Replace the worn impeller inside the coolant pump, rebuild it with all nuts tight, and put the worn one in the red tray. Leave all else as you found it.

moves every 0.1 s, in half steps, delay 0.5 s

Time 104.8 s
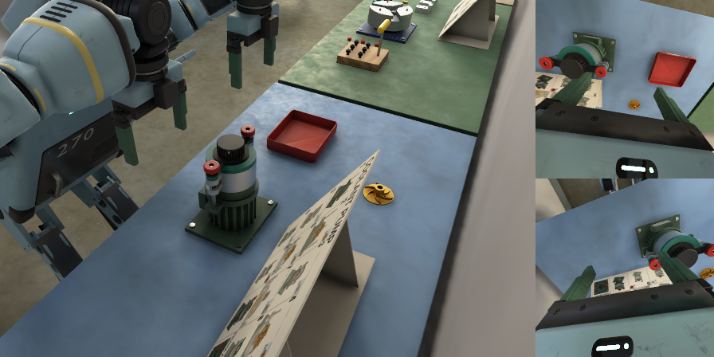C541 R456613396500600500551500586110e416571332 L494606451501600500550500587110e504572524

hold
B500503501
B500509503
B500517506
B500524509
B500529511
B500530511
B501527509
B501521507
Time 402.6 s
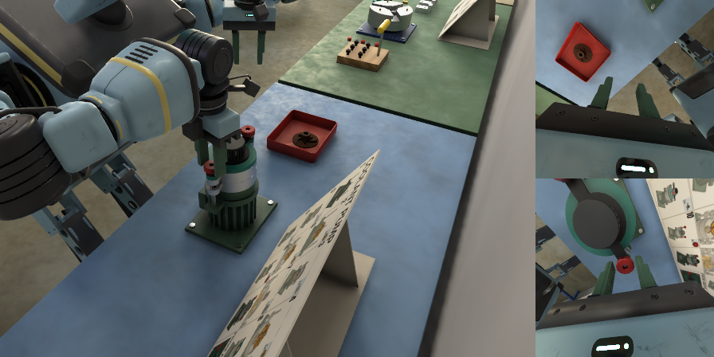C541 R477631404500600500585500447036e430585343 L490615483499600500400499491042e515589550

R500500500500388500500
R500500500500390500500e506514501
R502500500500390500500
R500500500498388500500
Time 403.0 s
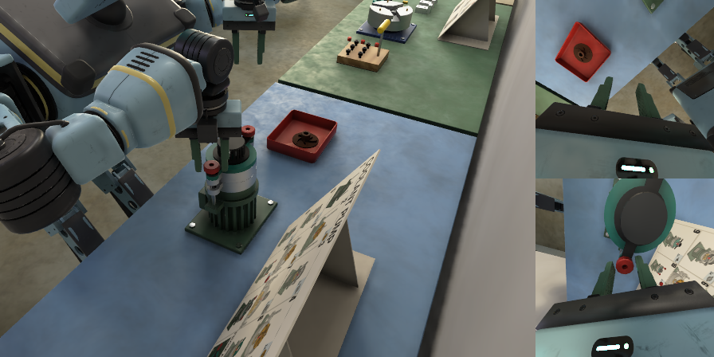C541 R477631404500600500598500517036e432588343 L490615483499600500400499491042e515589550

R500502500498390500500
R500500502500422500500
R500500500500466502500
R500500500
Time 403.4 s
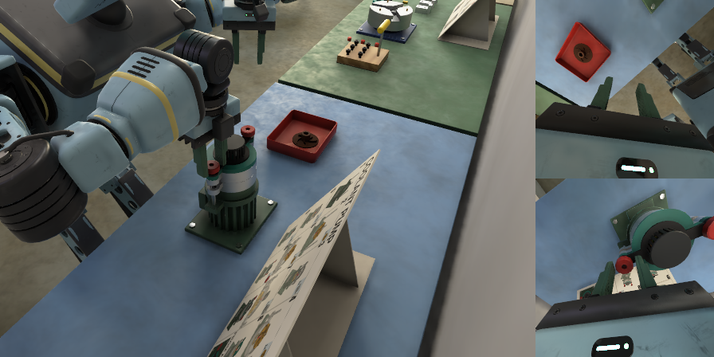C541 R477631404500600500545500589036e433592343 L490615483499600500400499491042e515589550

R500500500500500500500
R500500500500500500464
hold
hold
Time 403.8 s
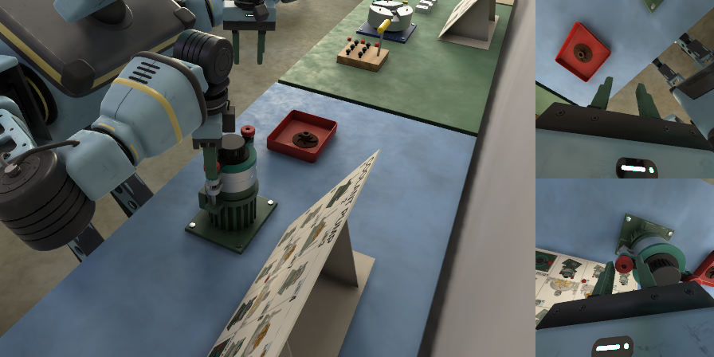C541 R477631404500600500491500600036e434596343 L490615483499600500400499491042e515589550

hold
R500500502500502500500
R500500502500532498500e490468500
R500500502500578498500e484452499
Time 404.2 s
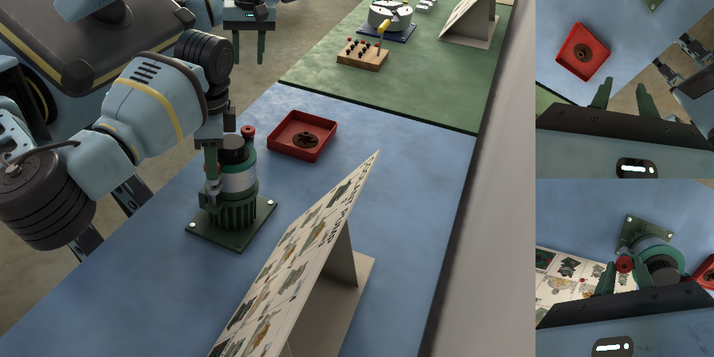C541 R477631403500600500490500600029e434596343 L490615483499600500400499491042e515589550

R500500502502604498500
R500500502502610500500
R500500502502612500500e492478501
R499500504502614498500
R499500504502612498500
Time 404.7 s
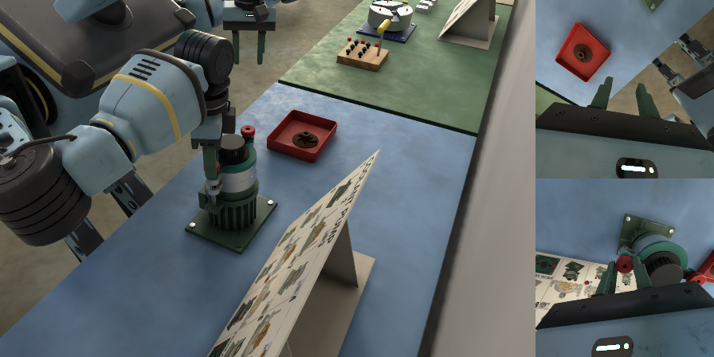C541 R477631403500600500517500599028e432591343 L490615483499600500400499491042e515589550

R501500504502612498500
R501500504502612498500e493480503
R501500504502612498500
R501500504502610498500e488472502
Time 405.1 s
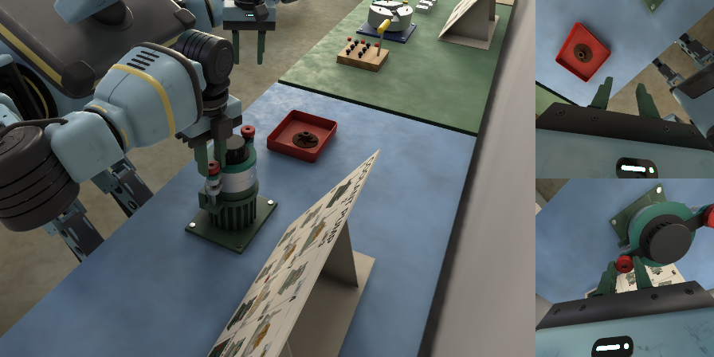C541 R477631403500600499578500563028e431587343 L490615483499600500400499491042e515589550

R501500504500608498500e493482503
R501500504500608498500
R502500502500610498500
R502500502500612498500
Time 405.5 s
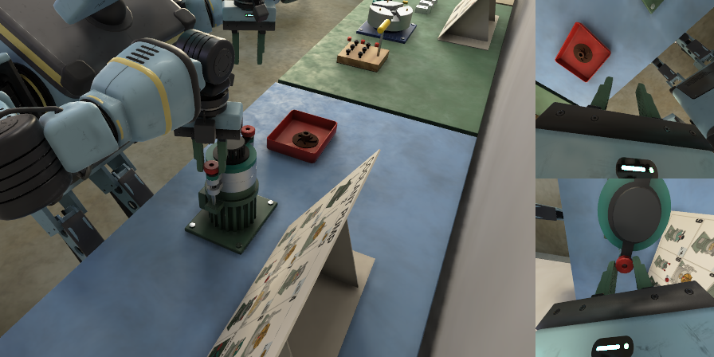C541 R477632403500600500599500485028e430583344 L490615483499600500400499491042e515589550

R504500503500612498500
R504500503500612498500e492472509
R504502503500612498500
R504502503500614498500
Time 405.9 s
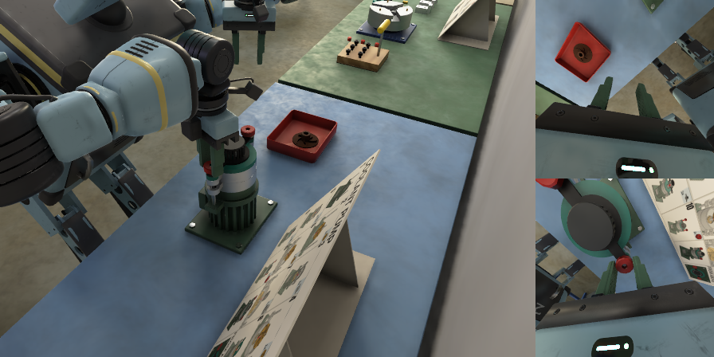C541 R477632403499600500549500413028e428578345 L490615483499600500400499490042e515589550

R502502502500614498500
R502502500500614498500e490470512
R502502500500614498500
R502500500500614500500
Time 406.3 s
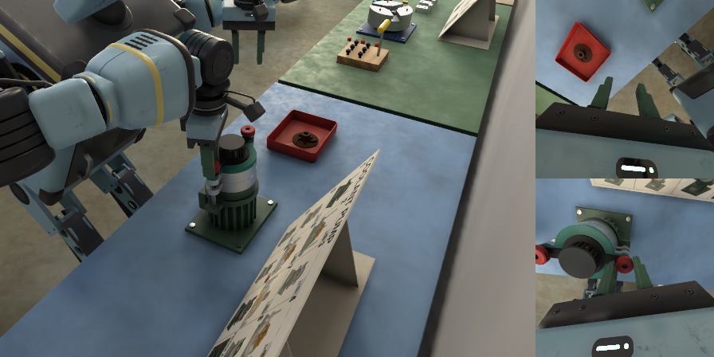C541 R477632403500600500469500405028e427573346 L490615483499600500400500491042e515589550

R502500502502614500500e491468517
R502500500502586498500
R502500500500542498500
hold
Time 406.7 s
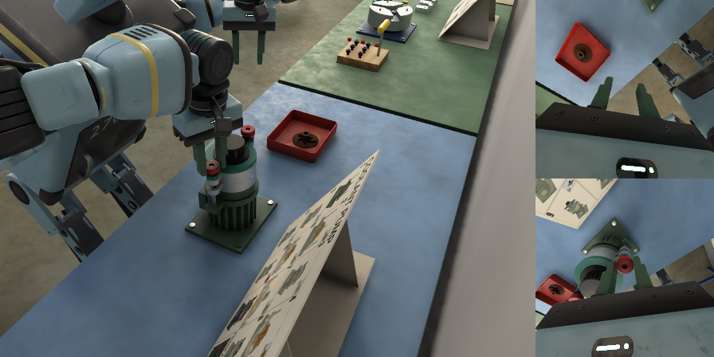C541 R477632403500600500409500459029e425567348 L490615483499600500400499490042e515589550

R502500500500504500500
hold
R502500498500502500513
hold
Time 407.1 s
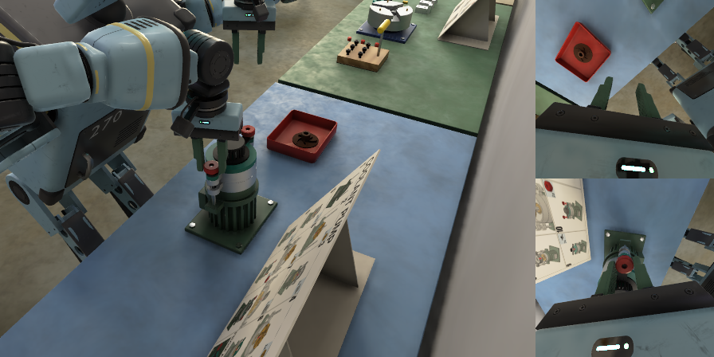C541 R477632404501600500401501515029e423563351 L490615483499600500400499491042e515589550

R500500500
hold
hold
R500490500
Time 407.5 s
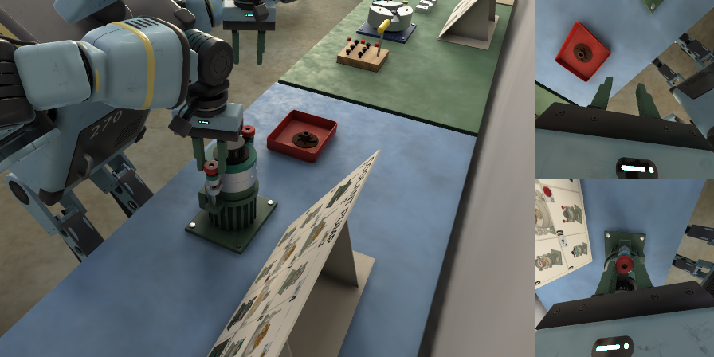C541 R477632404500600500401500516029e423563351 L490615483499600500400499491042e515589550

R500474500e499510492
R493454495e495518483
R480442487e482514477
R456450472e461512467
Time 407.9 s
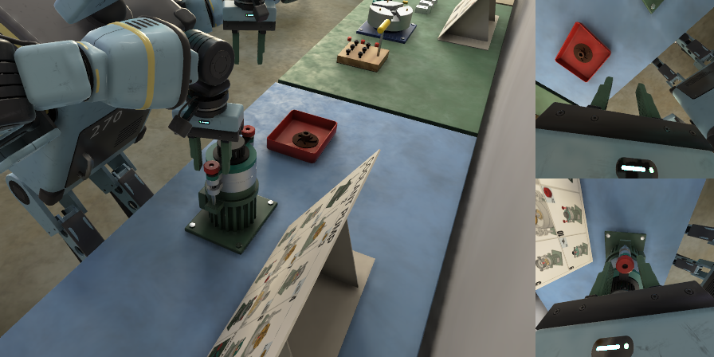C541 R477632404500600500401500517042e423563351 L490615483499600500400499491042e515589550

R430472458e441526450
R416488445e424532443
R413494441e413528449
R412492445e408530454
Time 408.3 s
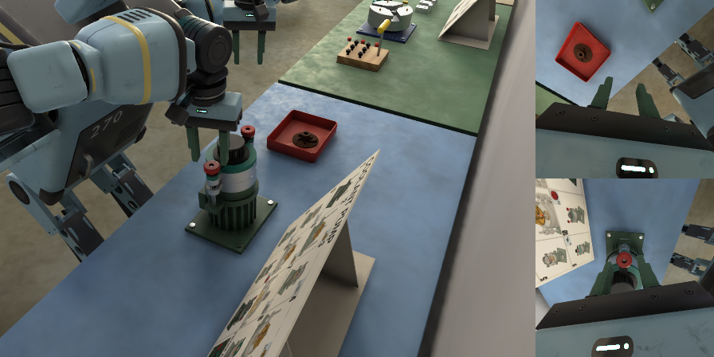C541 R475623402501600500401501517042e421565348 L490615483499600500400499491042e515589550

R412492445e412544457
R417494448e416546466
R425496451e417538476
R441494464
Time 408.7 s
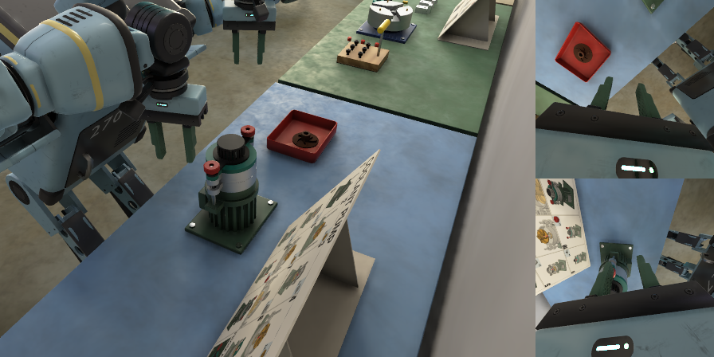C541 R461619394501600500401501517042e411569339 L490615483499600500400499491042e515589550

R461496477
R482500489
R495500495
hold
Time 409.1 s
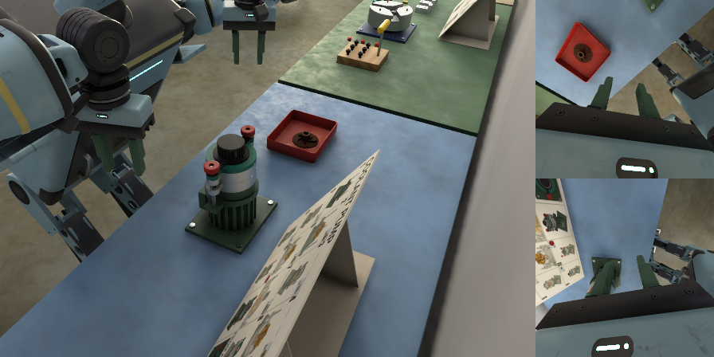C541 R441617381501600500401501517042e386579329 L490615483499600500400499491042e515589550

hold
hold
hold
hold
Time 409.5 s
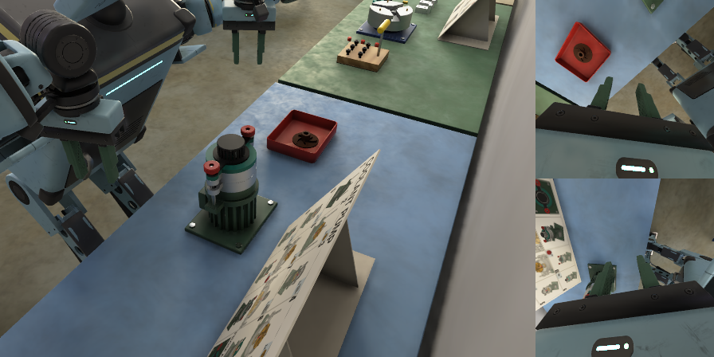C541 R436617378501600500401501517042e380582328 L490615483499600500400499490042e515589550

hold
hold
hold
hold
